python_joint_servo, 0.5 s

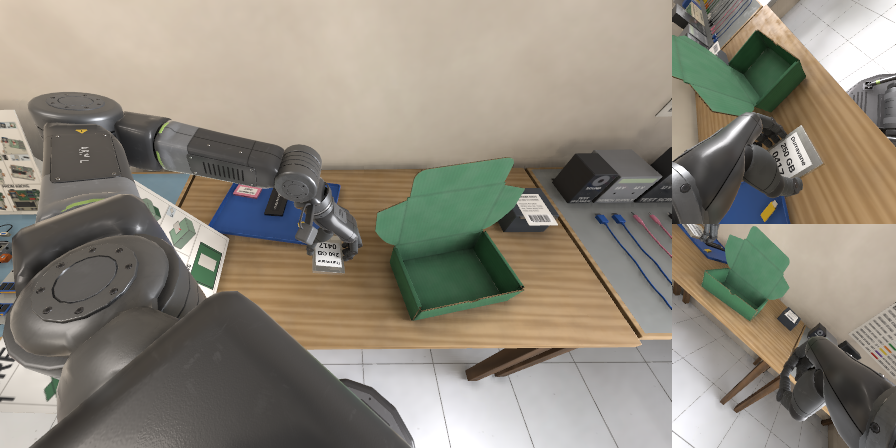R joints 68 92 -78 94 136 -51 -69, 401 -441 982, 13 16 -98, 63 75 21, 0, tips 16 41 106, 19 50 107, 7 45 63, -10 43 56, -22 41 51. L joints 86 79 -104 133 73 -58 9, 296 269 909, -20 22 -95, -64 70 30, 65, tips 15 -6 125, 21 -86 125, 4 -86 125, -13 -86 122, -27 -88 110. Torso joints 329. Base. Head 39 50. Camera 57 48 1415, 48 40 -78, 63 -78 -1
right.servo_j([1.182, 1.607, -1.360, 1.644, 2.367, -0.895, -1.198])
right.gripper.move(0.000)
right.move_thumb(0.016, 0.041, 0.106)
right.move_index(0.019, 0.050, 0.107)
right.move_middle(0.007, 0.045, 0.063)
right.move_ring(-0.010, 0.043, 0.056)
right.move_little(-0.022, 0.041, 0.051)
left.servo_j([1.507, 1.376, -1.816, 2.313, 1.282, -1.004, 0.156])
left.gripper.move(0.065)
left.move_thumb(0.015, -0.006, 0.125)
left.move_index(0.021, -0.086, 0.125)
left.move_middle(0.004, -0.086, 0.125)
left.move_ring(-0.013, -0.086, 0.122)
left.move_little(-0.027, -0.088, 0.110)
torso.move(0.329)
base.move(0.000, 0.000, 0.000)
head.move(0.684, 0.881)

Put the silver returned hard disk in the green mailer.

right.move_thumb(0.020, 0.058, 0.094)
right.move_index(0.023, 0.034, 0.096)
right.move_middle(0.007, 0.045, 0.062)
left.servo_j([1.480, 0.967, -1.727, 2.343, 1.097, -1.174, 0.790])
left.gripper.move(0.050)
left.move_thumb(0.015, -0.028, 0.123)
left.move_index(0.021, -0.073, 0.124)
left.move_middle(0.004, -0.079, 0.124)
left.move_ring(-0.012, -0.084, 0.122)
left.move_little(-0.027, -0.089, 0.110)
